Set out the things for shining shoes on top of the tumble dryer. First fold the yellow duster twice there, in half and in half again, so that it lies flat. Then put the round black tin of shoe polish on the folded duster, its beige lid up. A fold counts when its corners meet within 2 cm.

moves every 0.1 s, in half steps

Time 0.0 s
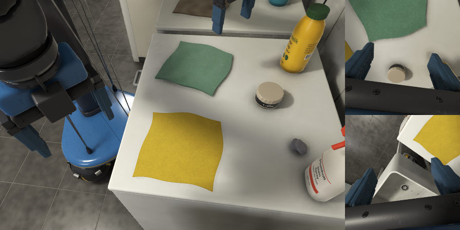C555 R460576298500600500580500560094e405540351 L536596391500600500580500560094e475561437

hold
R501500502500498500500 L501500494500506500500
R506502506499496498496 L504500483500514500496
R511504510498492497500 L507498470501528497500
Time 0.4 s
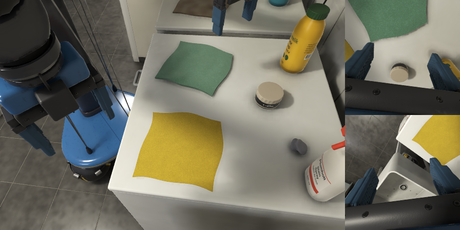C555 R461576298501600500579500562090e405540351 L536596389500600500583500556094e475560436

R514506515498488497496 L510498453501542497492
R518506517497484495500 L509498440501552497500
R520508520498482494496 L508496435501556494496
R521508522498482494500 L505494433501558494500
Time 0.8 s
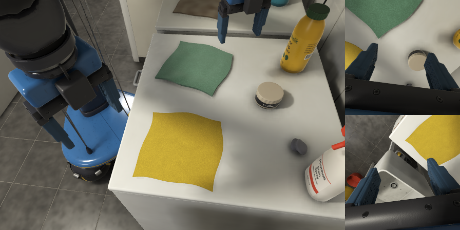C555 R465578302504600498571498570082e405542354 L538596377503600501597497522082e479556429

R518506521497482495496 L504492431502560496497
R520506523496482493500 L499492432502562496500
R520506523496482493497 L496492431502560496496
R520506523497482495500 L495490432501560494500
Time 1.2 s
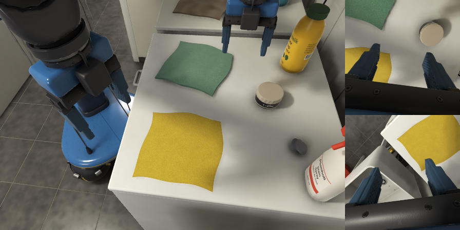C555 R470580308510599496559497580075e404545357 L538594360506600501595494470075e481549419

R520506523497482495496 L490488433503560493496
R520506523496482493500 L486488433504560495500
R518506524496482493496 L486486433504560495496
R518506524497482495500 L482486435504562495500
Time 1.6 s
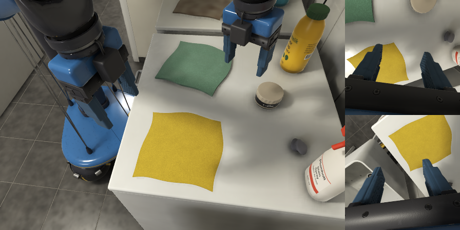C555 R474581313515599495547497588067e404547361 L536591345510599500571493430067e482542410

R518504524497482495497 L478486436504562495497
R516504525497482495500 L475484435504560495500
R516506525496482493496 L473482436504560495496
R516504525496482493500 L470482438506562494500
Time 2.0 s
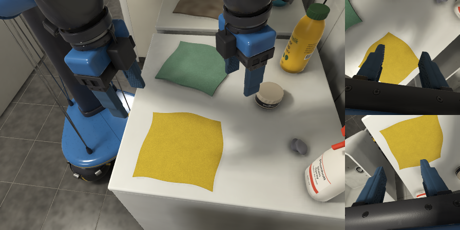C555 R478582318520598494535498594060e404549364 L530588331513599499532494405060e480534401

R516502525497484495497 L467482441506562494497
R515504524497484495500 L467482445506558494500
R514504522497484495500 L469482451507552496500
R510502520497488495500 L474486462505542497500
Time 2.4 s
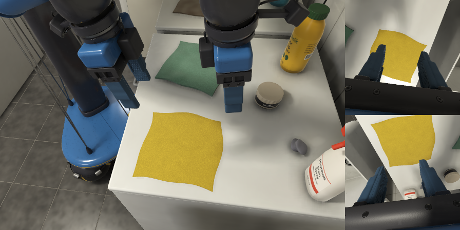C555 R481583323523597495524500597057e403551367 L524585320516599498493499400057e478525392

R506500513498492497500 L481490474501528497500
R503500508 L490494488502514499500
L497496495500506500500
hold
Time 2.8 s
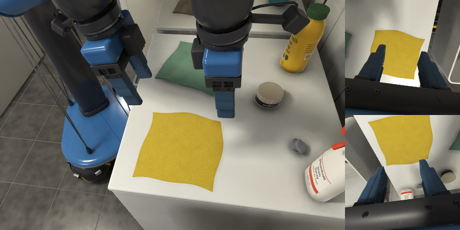C555 R482583325525597495521500598057e402552368 L521584316517599496479500402057e476522390

hold
hold
R500502500 L498504501
R500512500e500512500 L498512501e500512500
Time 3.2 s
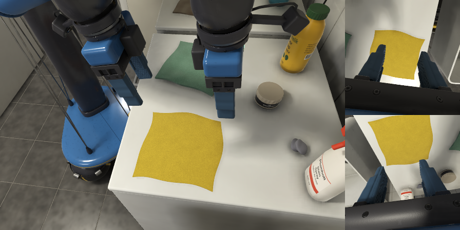C555 R482584325525597495521500598057e402552368 L522584316517599496479500402057e476523390

R500524500e500526500 L498522501e500526500
R500534500e500538500 L500534500e500536500
R500542500e498542501 L502544499e500540500
R500552500e497544502 L500552500e500540500
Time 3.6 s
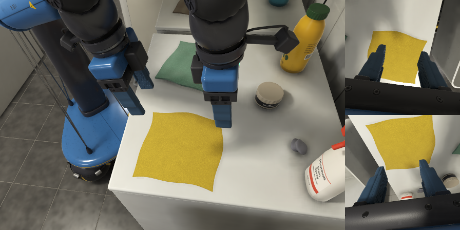C555 R482593325525597495521500598057e402559368 L522593316517599496479500402057e476530390

R500548500e497542502 L501546502e500538500
R498540501e498540501 L499540503e500538500
R498534501e500538500 L498534501e500538500
R500536500e500538500 L498536501e499538498
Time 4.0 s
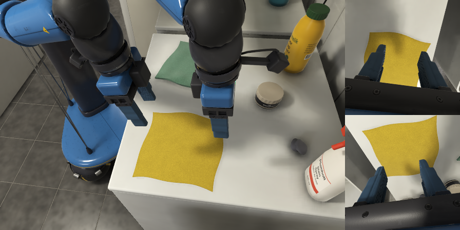C555 R482602325525597495521500598057e402568368 L521602317517599496479500402057e476538390

R500536500e500540500 L500538500e499538498
R500538500e500542500 L500540500e500538500
R500540500e500540500 L500540500e500540500
R500536500e500540500 L500536500e500540500
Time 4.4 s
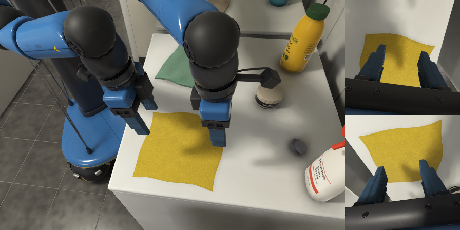C555 R482611325525597495521500598057e402577368 L522611317517599496479500402057e476547390

R500538500e500542500 L500538500e500540500
R500540500e498542501 L500540500e500540500
R498542501e498542501 L498540501e500540500
R498538501e498540501 L500536500e500540500
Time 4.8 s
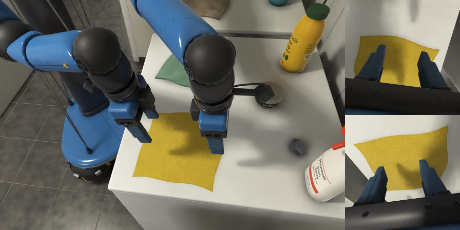C555 R482620325525597495521500598057e402586368 L522620316517599496479500402057e476556390

R501536502e500540500 L500536500e500540500
R501534502e502540499 L501536502e500540500
R500528500e502538499 L499528503e500542500
R500516500e502526499 L498516501e500528500
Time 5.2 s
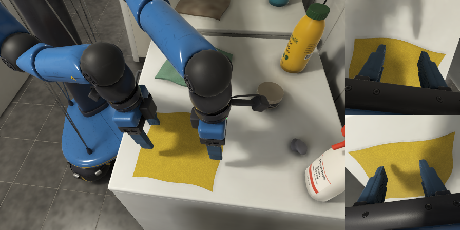C555 R482627325525597495521500598057e402594368 L522627317517599496479500402057e476565391

R500506500
L500500500
R498500501
hold
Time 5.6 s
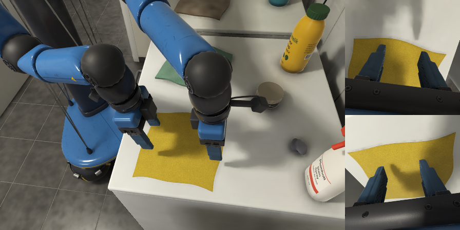C555 R482627325525597495521500598057e403595368 L522627317517599496479500402057e476566390

hold
R496518500 L494516502497500499500
R491532501 L489532502496500500500
R492536503 L489538502496500500500
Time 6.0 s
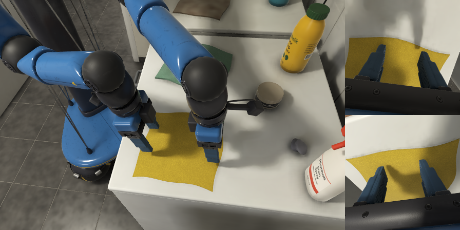C555 R481631325525597495521500598057e401596369 L520632317517598494479498402057e476569392

R496532500499500498500 L493532500
R497530502 L497530499
R498524501 L500522500
R500514500 L501512502
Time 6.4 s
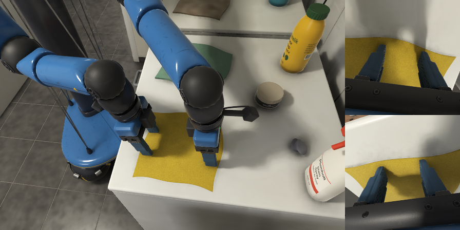C555 R480636325526596494521500598057e399598370 L520636317517598493479497402057e475569392

R500512500500500500497
R500512500501500502500
hold
R500512500501500502496
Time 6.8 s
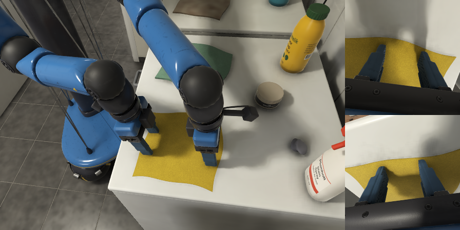C555 R480636325526596494521500598054e399598369 L520636317517598494479497402057e475569392

hold
R500512500500500500503
hold
R500512500501500502500
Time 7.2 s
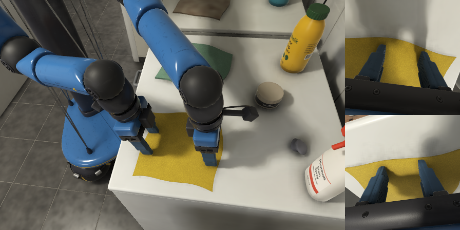C555 R480636325527596494521500598053e399598370 L520636317517598494479497402057e475569392

hold
R499510498501500502490 L500510500498500501491
R499508498501500502490 L499508498
R500506496500500500490 L501504497501500502483
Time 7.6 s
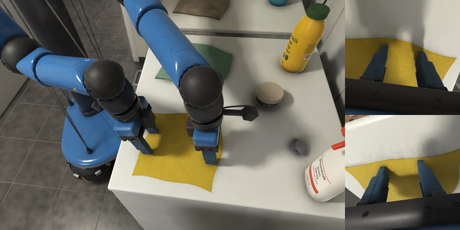C555 R480636325526596495521500598046e399598369 L520636317517598494479497402042e475570392

R498504494500500500490 L501504494
R498504494501500502490 L500504493498500501492
R498504494501500502490 L498504494
R498504494500500500490 L500502496500500500492
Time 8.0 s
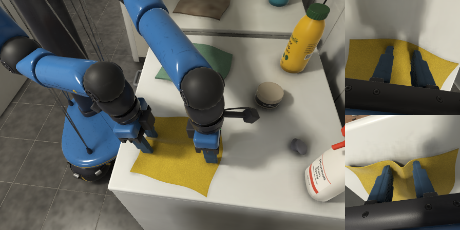C555 R480636324526597495521500598036e400598369 L519636316516598494479497402026e476568391

R500504496500500500490 L500502496
R500504496500500500490 L498502494499500498492
R498504494500500500490 L498502494
R497504495500500500490 L500502496500500500492
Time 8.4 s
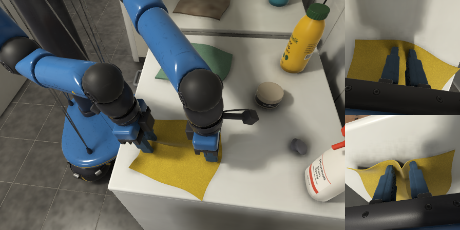C555 R480636323526596495521500598026e399597368 L519637315517598494479497402009e475566390

R500504496500500500490 L500502496
R500504496500500500490 L498502494498500501495
R498504494 L498502494
R498504497500500500492 L500502496
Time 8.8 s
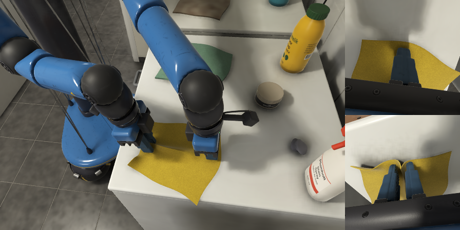C555 R480636322526596494521500598016e399597368 L519637314516598493479496402000e476564389

R499504498501500502492
R499504498501500502492
hold
R500504500500500500495
hold
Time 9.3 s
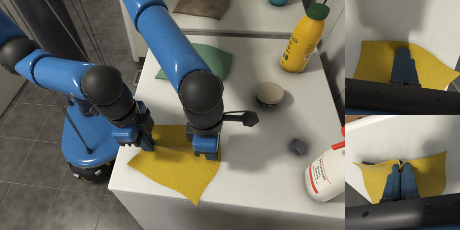C555 R480636322526596495521500598006e400597368 L519637314516598493479496402000e476564389

hold
hold
hold
hold
R503502512 L505502511
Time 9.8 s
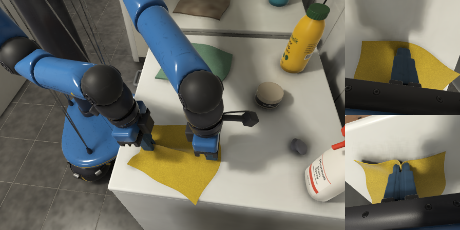C555 R480636322526596495521500598003e400597368 L519636314516598493479496402000e476564389

R505502526 L506502525
R506500532 L508502531
R507500533 L507502533
R508498531 L509502532
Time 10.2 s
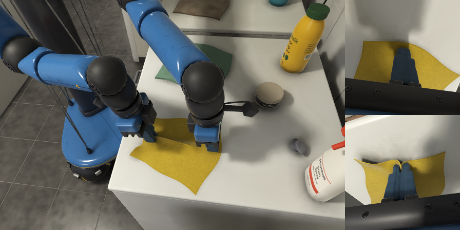C555 R481636328526596495521500598003e399598371 L520637320516598493479496402000e475574395

R506498527 L507500529502500499511
R502500515 L504488514
L501478502502500499527
R500498500 L501480490
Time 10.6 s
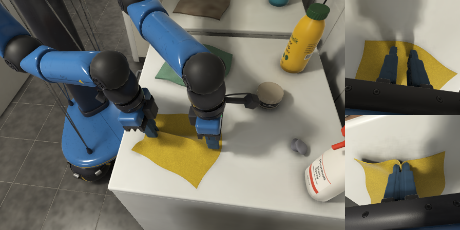C555 R482636331526597495521500598003e399599372 L521634323517598493479497402020e474578398

L498488482503500501522
L498494478504500500500
L496498479504500500515
L496498479
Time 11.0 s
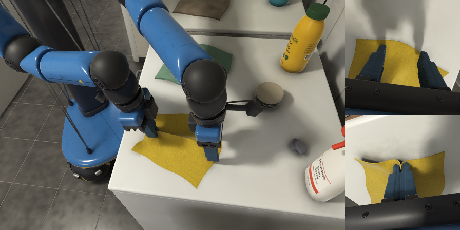C555 R482636331526597495521500598003e399599372 L521633318517599496479500402056e475570392

L498498482502500499500
L498498489
hold
hold
hold
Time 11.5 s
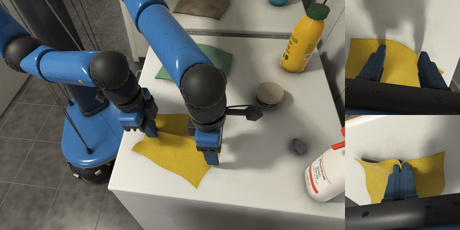C555 R482636331526597495521500598003e399599372 L520633316517598497479501402056e476565389

L497510502
L492518503
L494522502
L497518499
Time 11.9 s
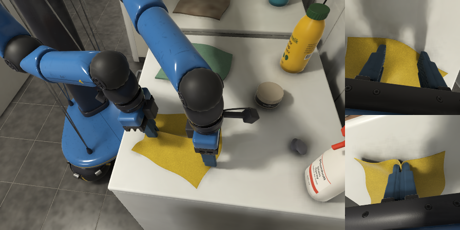C555 R482636331526597495521500598003e399599372 L519636316517598497479501402056e475565389

L498510501
hold
hold
hold
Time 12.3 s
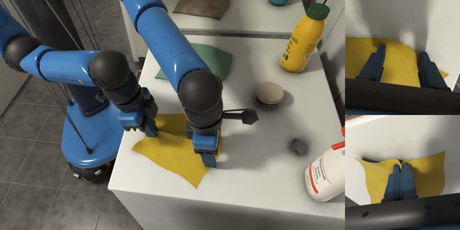C555 R482636331526597495521500598003e399599372 L519637316517598496479500402056e475565389

L500506504503500501490
L501506509503500501490
L500506512502500499490
L501506513
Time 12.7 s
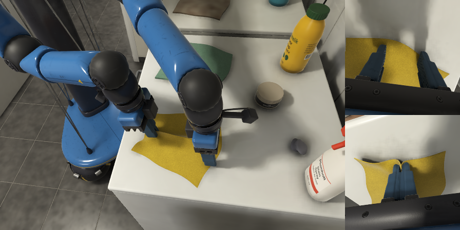C555 R481636331526597495521500598003e399599372 L519637317518598497479500402048e475567390

L503504512
L503506512501500502490
L502506511501500502490
L502504511502500499490
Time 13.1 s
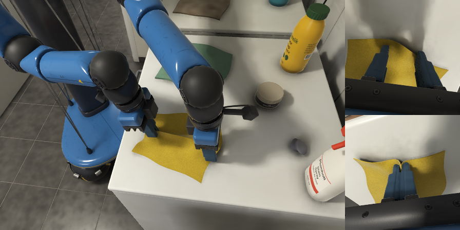C555 R482636331526597495521500598003e399599372 L520637319517598497479500402046e475570392

L503504512
L503504512502500499490
L503504512503500501490
L502504511501500502490
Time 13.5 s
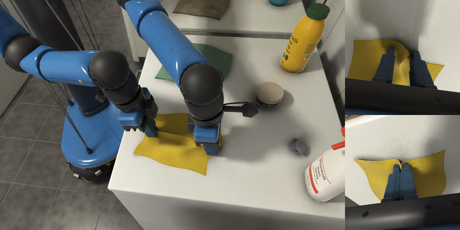C555 R482636331526597495521500598003e399599372 L520637321517598497479501402027e475573394

L502504511500498500490
L502504511502500499490
L501504509502500499490
L500504504500500500490
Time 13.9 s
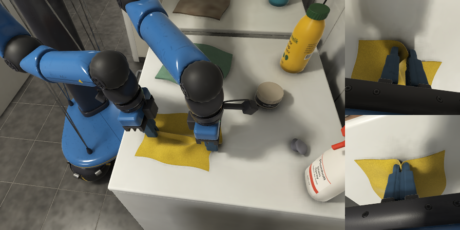C555 R482636331526596495521500598003e399599372 L520637322518598497479501402017e475575395

L499504503500500500492
L499504503502500499492
L501504502503500501492
hold
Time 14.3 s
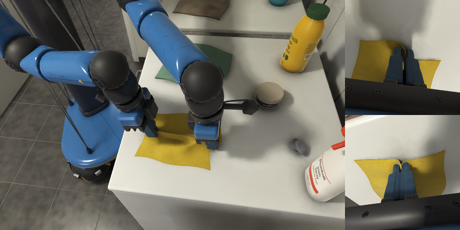C555 R482636331526596495521500598003e399599372 L521637322517598498480501402008e475575395

L501504502500500500495
hold
hold
hold
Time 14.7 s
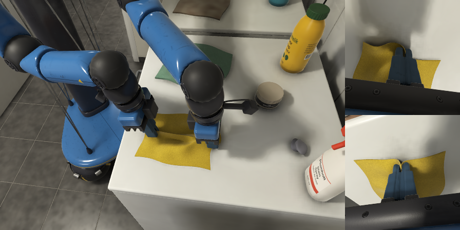C555 R482636331526596495521500598003e399599372 L520637322517598497480501402003e475575395

hold
hold
hold
R501480490494500502500 L504484491494500502500
R505460478488500503500 L506462480488500503500
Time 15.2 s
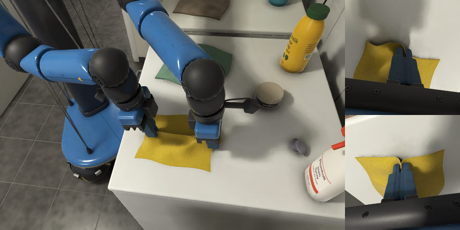C555 R482633330525596492521503598003e400599372 L521634321516598494480498402003e475575396

R508448469486500504500 L511446469485500502500
R507446462486500504500 L511442462485500502500
R508446457488500503500 L512444456487500501500
R510450453489500502500 L515448453489500502500
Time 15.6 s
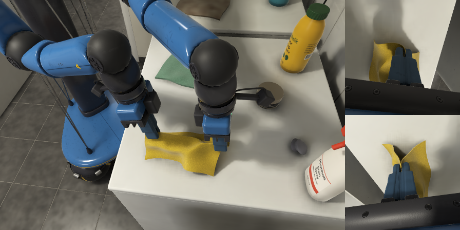C555 R484621321523596482520513597003e405594369 L523622312514598484480487403003e477570393

R510458456492500503500 L512456456491500501500
R508466464492500503500 L511464465491500501500
R504480481 L506480480
hold
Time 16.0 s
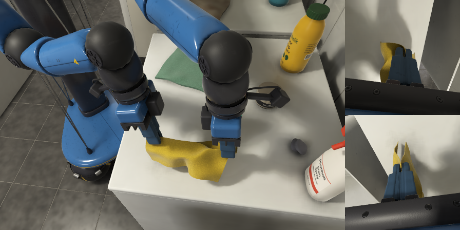C555 R486615315522595479520517596003e409589365 L525616306513597480480483403003e480559388

L500498500
hold
hold
hold
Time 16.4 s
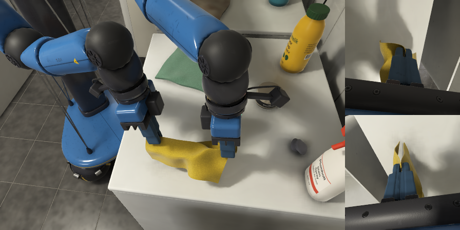C555 R486615315522595478520517596003e409589365 L525616306513597480480483403003e480559388

hold
hold
hold
hold
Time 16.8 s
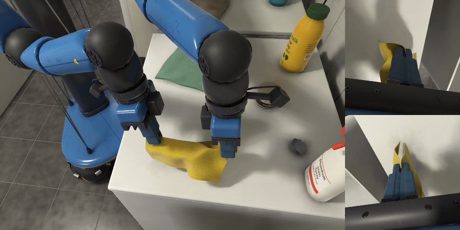C555 R486615315522595478520517596003e409589365 L525616306513597480480483403003e480559388

hold
hold
hold
hold
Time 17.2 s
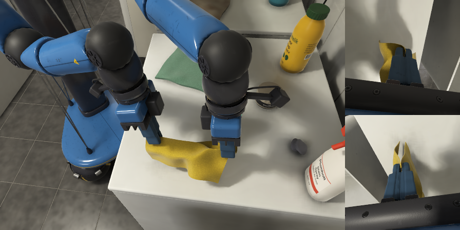C555 R486616315522595478520517596003e409589365 L525616306513597480480483403003e480559388

hold
hold
hold
hold
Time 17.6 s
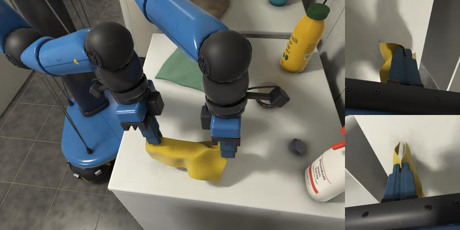C555 R486616315522595478520517596003e409589365 L525616306513597480480483403003e480559388

hold
hold
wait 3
R500498504494500502500 L500498504494502506500
R501498509488500503500 L502498511490504514500
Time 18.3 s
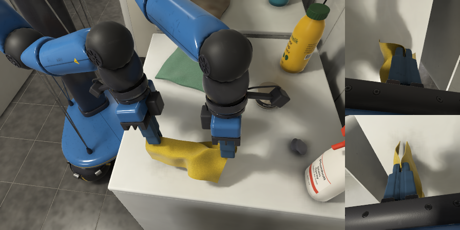C555 R486615315522595478520518596003e409590366 L525616306513597479480482404003e480561389

R502498515483500504500 L502500515487506518500
R504496517482500505500 L502498515487506520500
R502496515483500504500 L502498515487506520500
R501498513483500504500 L500498514487506520500
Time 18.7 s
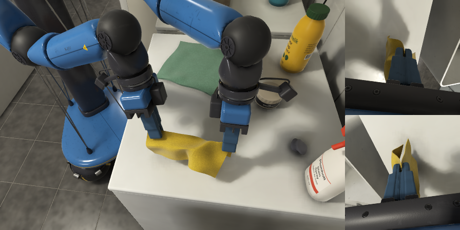C555 R487615318519592465519531593003e409592371 L526616309497595469480469407003e484566395

R500498512483500504500 L499496513487504520500
R502496511485500502500 L500496512489504516500
L500498507494502509500
R499498503
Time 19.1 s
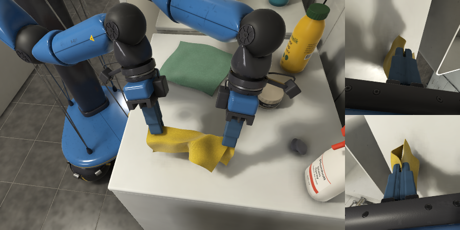C555 R487615320518588456519541589003e408594375 L526615312485591462481460410003e487568398

hold
hold
hold
hold
